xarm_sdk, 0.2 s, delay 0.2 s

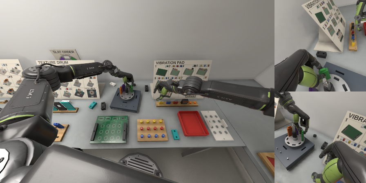R 479 -7 164, -17 38 -91, 91 42 0, 28, tips 15 17 124, 15 77 125, 6 43 74, -10 40 66, -21 39 59. L 562 190 115, -21 -32 -93, -79 61 -3, 0, tips 16 -38 124, 16 -58 125, 7 -45 63, -10 -43 56, -22 -42 51. Base. Camera 100 20 610, 64 16 -75, 25 -97 0
right.set_servo_cartesian([479.5, -6.9, 164.2, 179.9, -24.9, 114.9])
right.set_gripper_position(247)
right.move_thumb(15.3, 17.0, 124.1)
right.move_index(14.8, 76.6, 125.5)
right.move_middle(6.0, 43.3, 74.0)
right.move_ring(-10.0, 40.0, 65.9)
right.move_little(-20.9, 38.7, 59.4)
left.set_servo_cartesian([562.0, 190.4, 114.6, -177.9, -22.1, -128.7])
left.set_gripper_position(0)
left.move_thumb(15.7, -38.0, 124.0)
left.move_index(16.4, -58.2, 125.1)
left.move_middle(6.5, -44.8, 63.0)
left.move_ring(-10.2, -42.9, 56.3)
left.move_little(-21.8, -42.0, 51.2)
base.move(0.0, 0.0, 0.0)

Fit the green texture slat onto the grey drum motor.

right.set_servo_cartesian([479.7, -6.8, 164.1, 179.8, -24.8, 114.9])
right.move_thumb(15.2, 17.1, 124.1)
right.move_index(15.0, 76.3, 124.7)
right.move_middle(5.9, 43.4, 73.8)
right.move_ring(-10.1, 40.0, 66.1)
right.move_little(-20.7, 38.8, 59.4)
left.set_servo_cartesian([561.6, 190.3, 113.2, -177.9, -22.1, -128.7])
left.set_gripper_position(43)
left.move_thumb(15.6, -33.5, 124.1)
left.move_index(15.4, -62.6, 125.2)
left.move_middle(6.4, -44.9, 63.5)
left.move_ring(-10.3, -43.2, 56.1)
left.move_little(-21.3, -41.6, 51.2)
